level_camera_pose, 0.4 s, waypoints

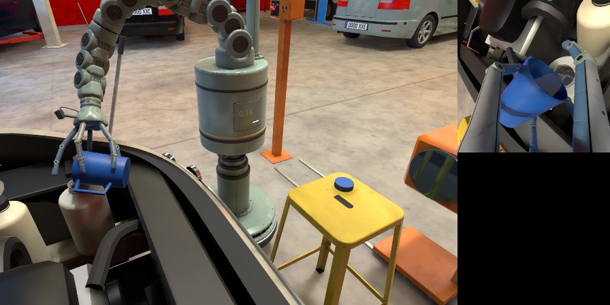R -422 480 727, 10 74 -67, 9 66 74, 116, tips 0 -45 198, 95 -31 192, 34 47 199, -52 72 194, -79 -26 194. Camera 1271, -1 51 86, 100 2 0
R394620432510574433509566574116t500500500i500500500m500500500r500500500l500500500

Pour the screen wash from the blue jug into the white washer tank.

R395620431510573433509567574101t500523496m489485499r511485503l506505501
